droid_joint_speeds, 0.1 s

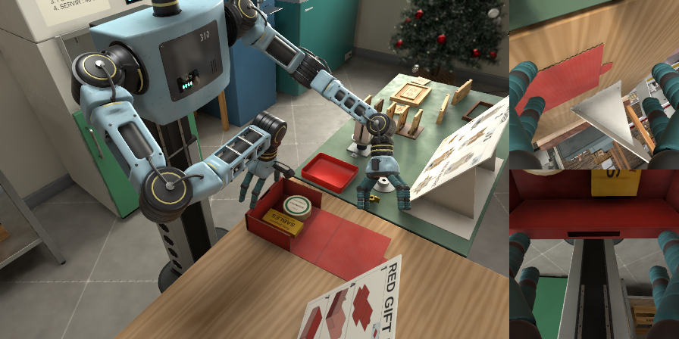R joints 54 20 -86 108 -115 93 -3, 292 0 910, -18 0 -98, 1 -100 0, 110, tips 18 -63 131, 19 63 131, -19 63 131, -19 -63 131. L joints 39 32 -48 65 -92 47 -8, 605 137 889, 36 -64 -68, 88 1 47, 98, tips 18 58 131, 19 -57 131, -19 -57 131, -19 57 131. Torso joints 801. Base. Camera 718 -563 1578, -47 60 -65, 82 57 -6

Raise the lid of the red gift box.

[-0.11, 0.01, -0.09, 0.26, -0.46, 0.03, 0.32, 0.02, 0.000, 0.000, 0.000, 0.000, 0.000, 0.000, 0.000, 0.000, 0.000, 0.000, 0.000, 0.000, 0.01, -0.01, 0.00, -0.03, 0.01, 0.00, -0.02, 0.12, 0.000, 0.000, 0.000, 0.000, 0.000, 0.000, 0.000, 0.000, 0.000, 0.000, 0.000, 0.000, 0.001, 0.000, 0.000, 0.00]
